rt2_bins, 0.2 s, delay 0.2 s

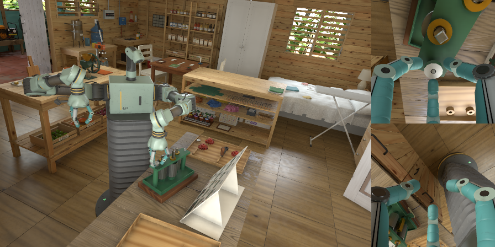R 409 -285 328, 0 0 -100, -96 29 0, 46, tips 0 -31 147, 27 16 147, -27 15 146. L 604 70 188, 0 0 -100, 10 100 0, 37, tips 0 26 147, 23 -13 147, -23 -13 146. Base. Camera 1612 -158 910, -85 30 -43, 28 95 10

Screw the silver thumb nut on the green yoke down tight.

0 128 128 128 128 128 128 173 128 128 128 128 128 128 128 128 128 128 128 128 128 128 209 200 128 124 128 125 129 129 131 129 129 128 128 128
